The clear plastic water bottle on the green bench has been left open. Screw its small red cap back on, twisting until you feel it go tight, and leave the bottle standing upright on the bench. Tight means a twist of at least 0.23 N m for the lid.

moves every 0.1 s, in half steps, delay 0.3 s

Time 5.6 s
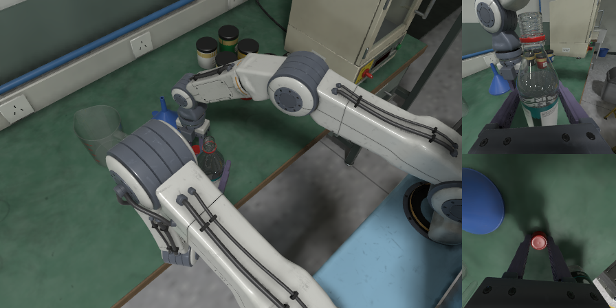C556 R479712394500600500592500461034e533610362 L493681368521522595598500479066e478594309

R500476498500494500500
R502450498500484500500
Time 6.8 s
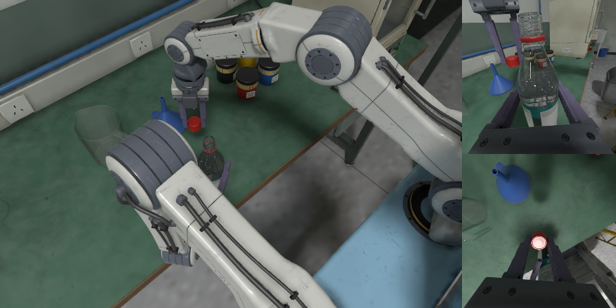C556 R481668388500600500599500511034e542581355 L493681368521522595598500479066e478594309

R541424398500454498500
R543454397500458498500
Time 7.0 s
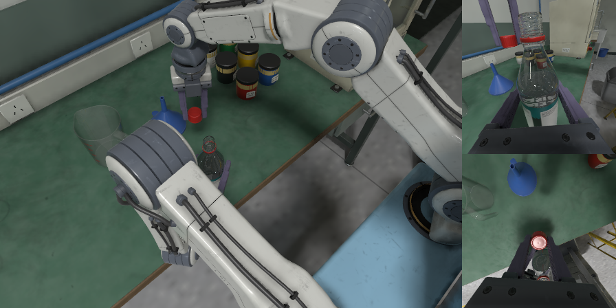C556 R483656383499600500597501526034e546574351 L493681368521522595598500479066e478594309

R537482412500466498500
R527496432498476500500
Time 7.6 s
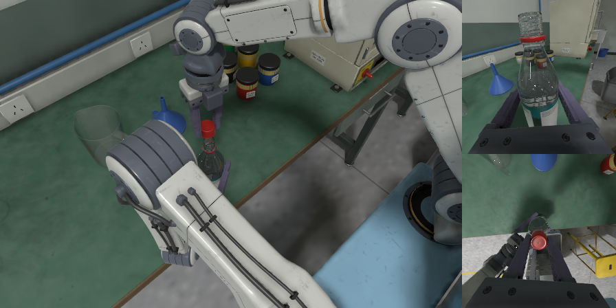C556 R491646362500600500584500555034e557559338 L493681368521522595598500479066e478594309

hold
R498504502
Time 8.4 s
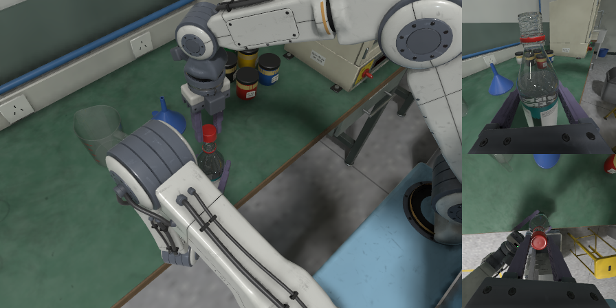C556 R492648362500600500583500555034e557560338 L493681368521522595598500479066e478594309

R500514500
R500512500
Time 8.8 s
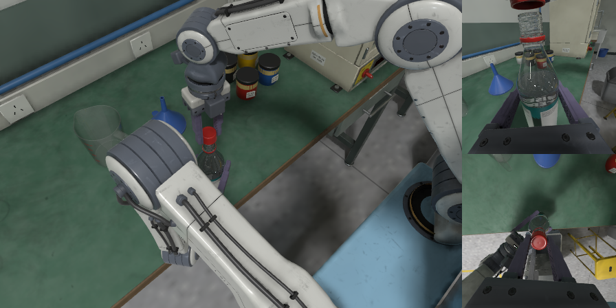C556 R492650362500600500583500555034e556560338 L493681368521522595598500479066e478594309

R500514500
R500500500
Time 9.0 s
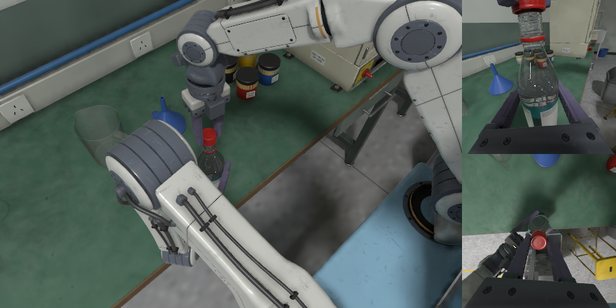C556 R492651362500600500583500555034e556560338 L493681368521522595598500479066e478594309

hold
hold
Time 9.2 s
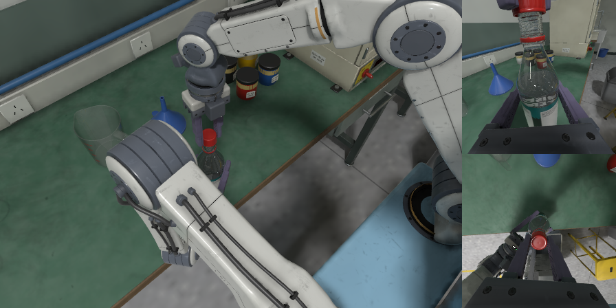C556 R491651362500600500583501555034e556560339 L493681368521522595598500479066e478594309

hold
hold
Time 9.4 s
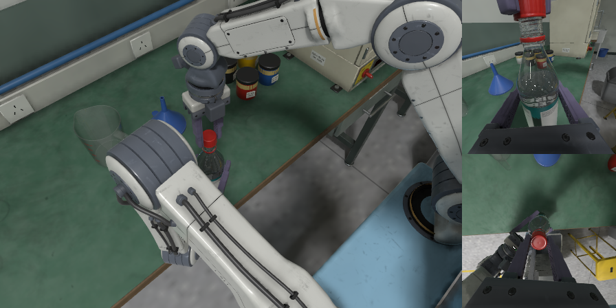C556 R492652362500600500583500555034e556561339 L493681368521522595598500479066e478594309

hold
hold
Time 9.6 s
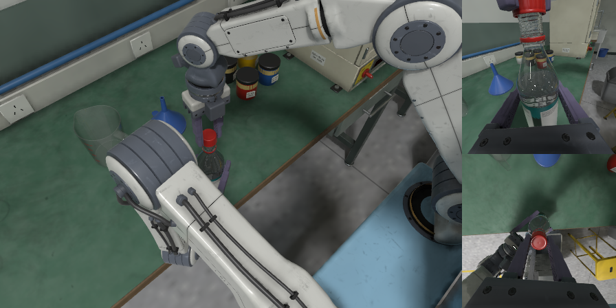C556 R492651362500600500583500555034e556560338 L493681368521522595598500479066e478594309

R502498500
R502498500502500500500
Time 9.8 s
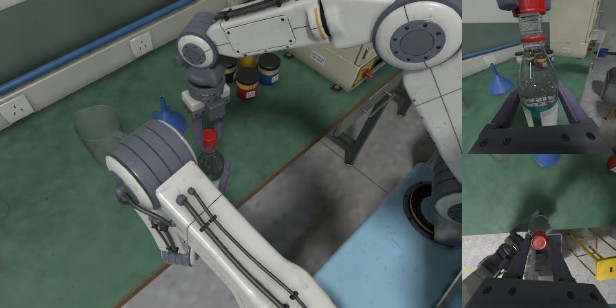C556 R492651362500600500583500555034e556560338 L493681368521522595598500479066e478594309

R502500500
R500504498
R500508498
R500514500
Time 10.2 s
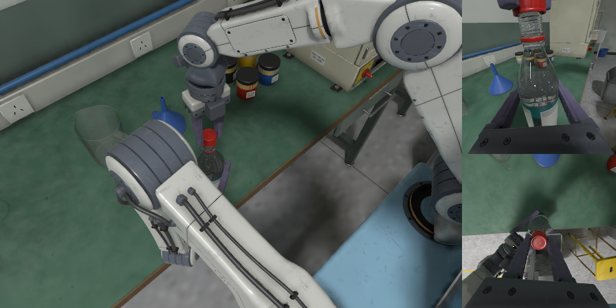C556 R492651362500600500583500555034e556560338 L493681368521522595598500479066e478594309

R500516500
R502514500
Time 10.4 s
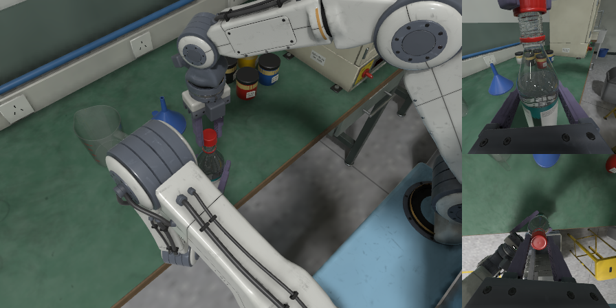C556 R492651362500600501583500555034e556560338 L493681368521522595598500479066e478594309

R500514500
R500514500
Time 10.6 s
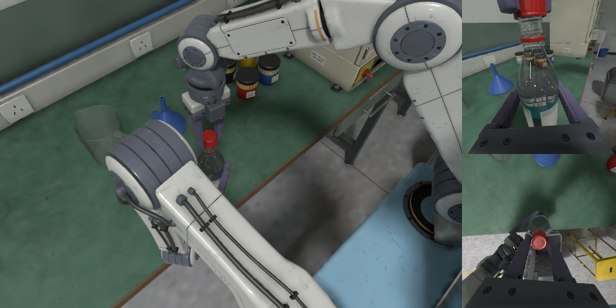C556 R492653361500600501583500555034e555561338 L493681368521522595598500479066e478594309

R500514500
R500512500
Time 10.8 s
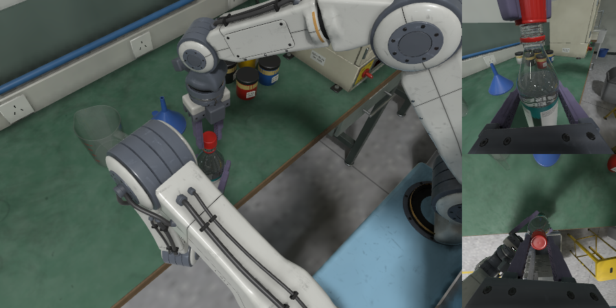C556 R492654361500600501583500555034e555561338 L493681368521522595598500479066e478594309

R500500500
hold
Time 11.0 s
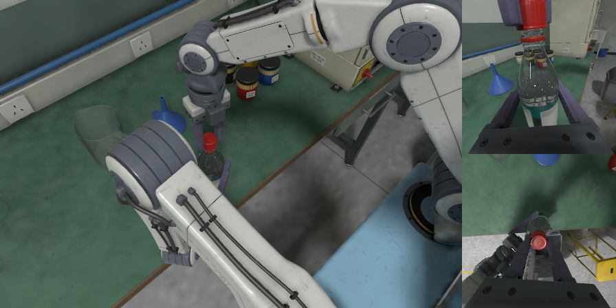C556 R492655361500600500583500555034e555561339 L493681368521522595598500479066e478594309

hold
hold
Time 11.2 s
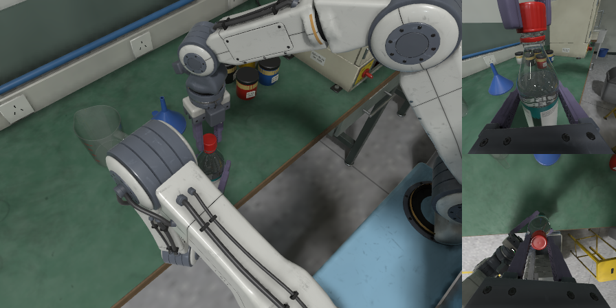C556 R492655361500600500583500555034e555561339 L493681368521522595598500479066e478594309

hold
hold
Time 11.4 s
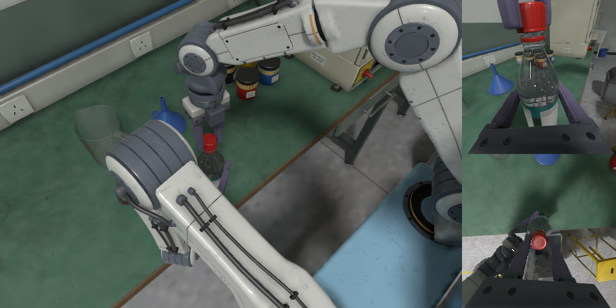C556 R492655361500600500583500555034e555561339 L493681368521522595598500479066e478594309

R502500502500512500500
R502502502500546500500
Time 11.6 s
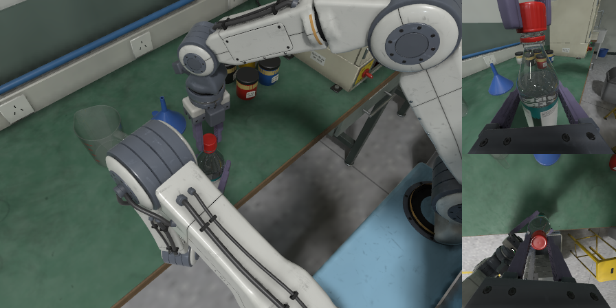C556 R492655361500600500583500555034e555561339 L493681368521522595598500479066e478594309

R502502502500580500500
R500502500500604500500
R500504500500614500500
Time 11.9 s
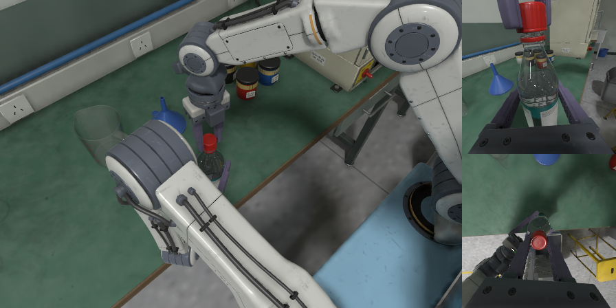C556 R492655361500600500585500552034e555561339 L493681368521522595598500479066e478594309

R500504500500616500500
R500504500500616500500
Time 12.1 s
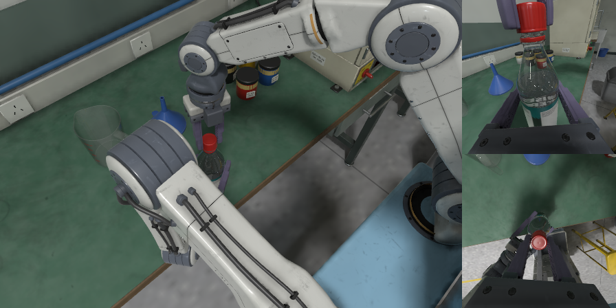C556 R492655361500600500596500529034e555561339 L493681368521522595598500479066e478594309

R500502500500616500500
R500502500500616500500
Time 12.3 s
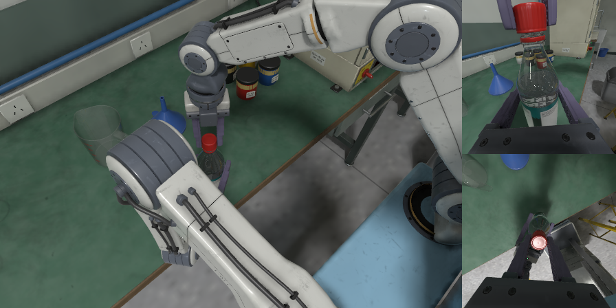C556 R492655361500600500600500495034e555561339 L493681368521522595598500479066e478594309

R500504500500618500500
R500504500500618500500
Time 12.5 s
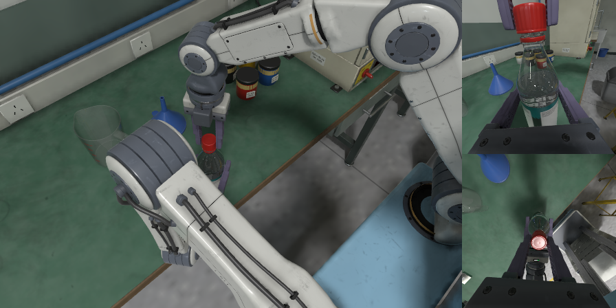C556 R492655361500600500592500462034e555561339 L493681368521522595598500479066e478594309

R500502502500618500500
R500502502500616500500
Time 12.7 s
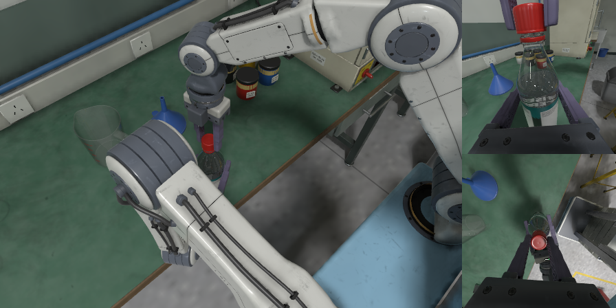C556 R492655361500600500574500433034e555561339 L493681368521522595598500479066e478594309

R500502502500616500500
R500502500500616500500
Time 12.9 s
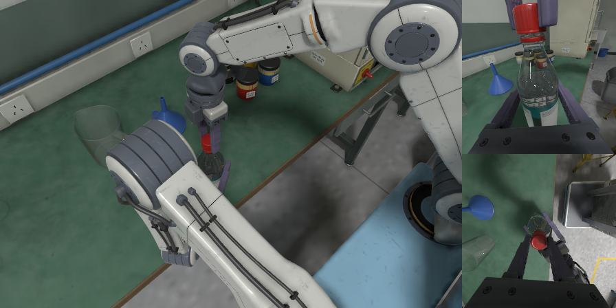C556 R492655361500600500547500411034e555561339 L493681368521522595598500479066e478594309

R500502500502618500500
R500504500502618500500
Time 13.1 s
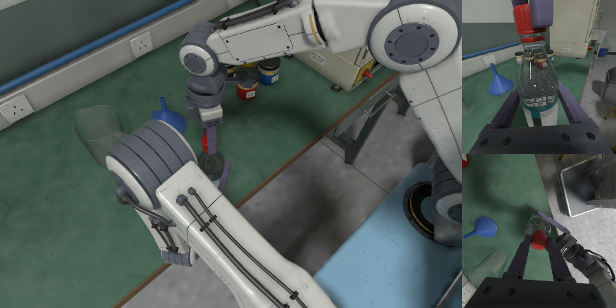C556 R492655361500600500514500401034e555561339 L493681368521522595598500479066e478594309

R500502502500616500500
R500502502500616500500
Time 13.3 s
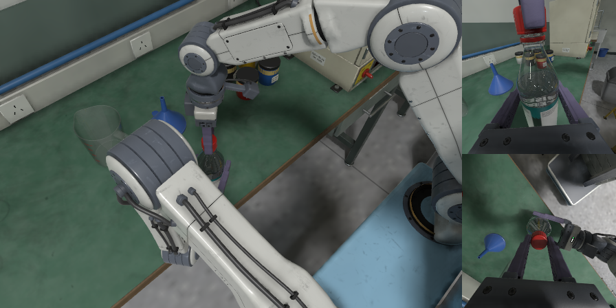C556 R492655361500600500480500402034e555561339 L493681368521522595598500479066e478594309

R500502502500616500500
R500502502502618500500
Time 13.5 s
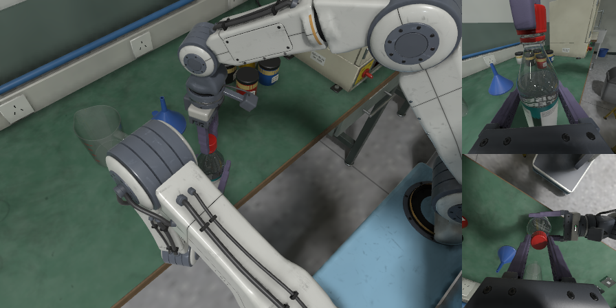C556 R492655361500600500447500415034e555561339 L493681368521522595598500479066e478594309

R500502502502618500500
R500502502502616500500
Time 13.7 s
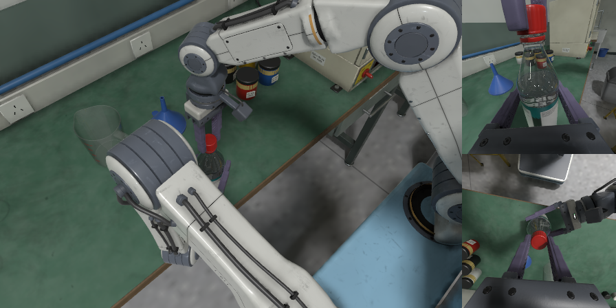C556 R492655361500600500422500438034e555561339 L493681368521522595598500479066e478594309

R500502502500616500500
R500502502500616500500
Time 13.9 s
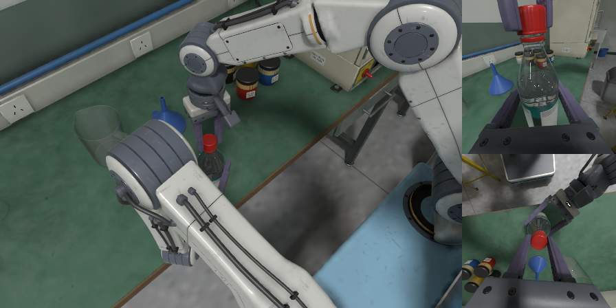C556 R492656361500600500405500468034e555561339 L493681368521522595598500479066e478594309

R500500502502616500500
R500500502502608500500
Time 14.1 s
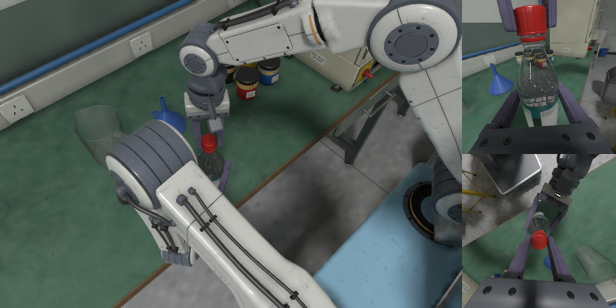C556 R492656361500600500400500502034e555561339 L493681368521522595598500479066e478594309

R500502500502594500500
R500502502500574500500
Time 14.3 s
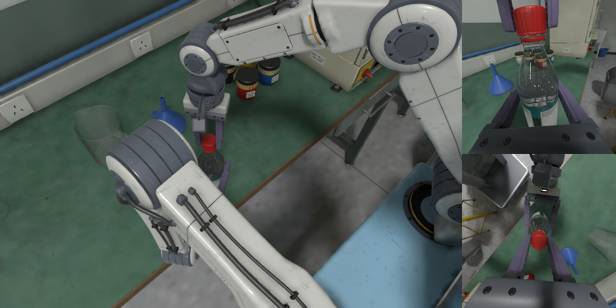C556 R492656361500600500406500535034e555561339 L493681368521522595598500479066e479594309

R500500502500556500500
R500500502500538500500
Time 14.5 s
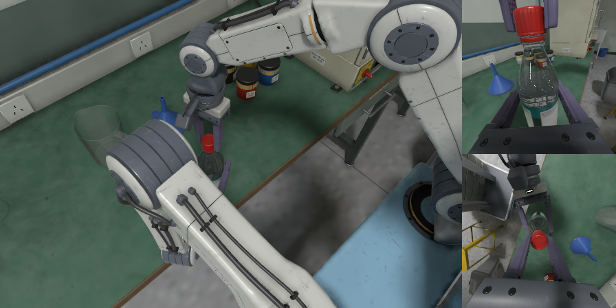C556 R492656361500600500422500563034e555561339 L493681368521522595598500479066e478594309

hold
hold
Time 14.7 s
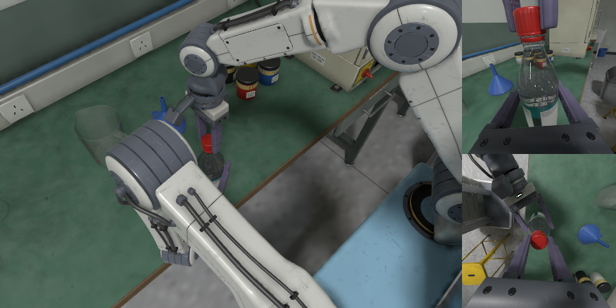C556 R492656361500600500437500577034e555561339 L493681368522522595598500478066e478594309

hold
hold
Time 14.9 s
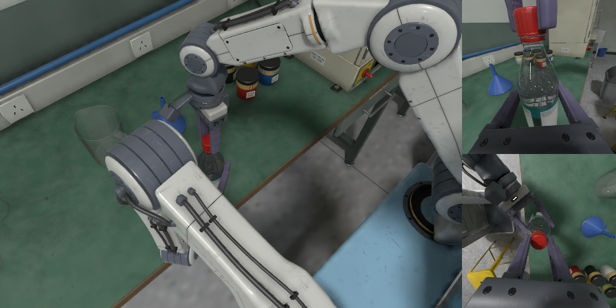C556 R492656361500600500445500583034e555561339 L493681368522522595597500478066e478594309

R500500500502508500500
R500502500502516500500
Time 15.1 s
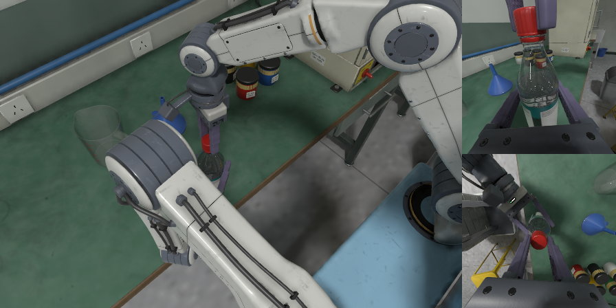C556 R492656361500600500446500584034e555561339 L493681369522522595597500478066e478594309

R500502500500518500500
hold
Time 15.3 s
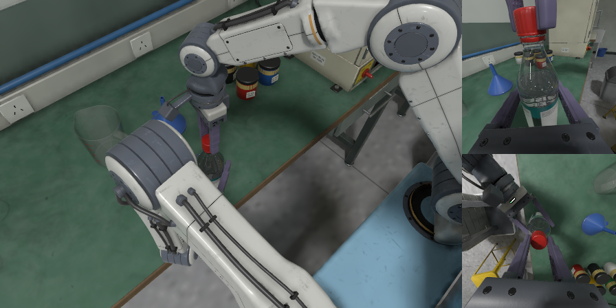C556 R492656361500600500446500584034e555561339 L493681369522522595597500478066e478594309

hold
hold
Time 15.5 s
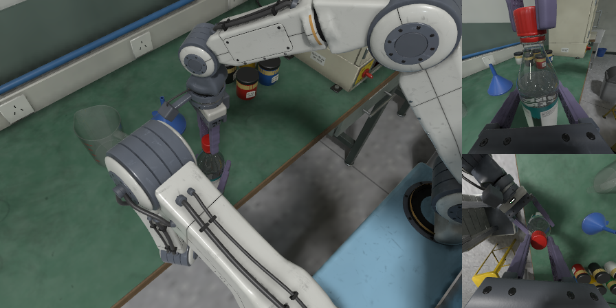C556 R492656361500600500449500586034e555561339 L493681368523522595597500477066e478594309

R500502500500506500527 L498500500500494500515
hold
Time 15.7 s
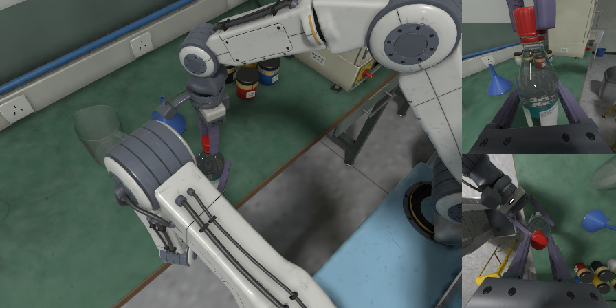C556 R492656361500600500451500587034e555561339 L493681368523522595597500477065e478594309

hold
hold
